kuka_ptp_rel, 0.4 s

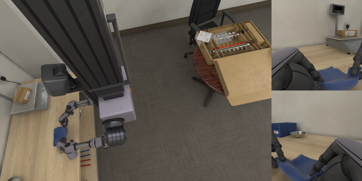R joints 13 -6 77 47 -46 -20, 585 -69 74, 15 65 -75, 95 11 29, 0, tips 8 39 124, 21 50 125, 5 45 63, -12 43 56, -28 40 51. L joints 15 -8 76 46 -46 -21, 589 45 77, 13 -65 -75, -95 14 -29, 0, tips 13 -37 127, 21 -55 127, 5 -44 64, -12 -43 57, -28 -40 52. Torso joints 658. Base. Camera -109 386 1386, -1 -45 -89, -98 20 -9

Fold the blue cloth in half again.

R: PTP_REL {A1 -5.11, A2 -0.15, A3 1.36, A4 0.32, A5 0.12, A6 -0.35}
L: PTP_REL {A1 -5.14, A2 0.02, A3 1.39, A4 0.25, A5 -0.25, A6 -0.17}
L: SET_middle({middle_x 0.0, middle_y 0.0, middle_z 2.6})
L: SET_ring({ring_x -0.1, ring_y 0.6, ring_z 1.3})
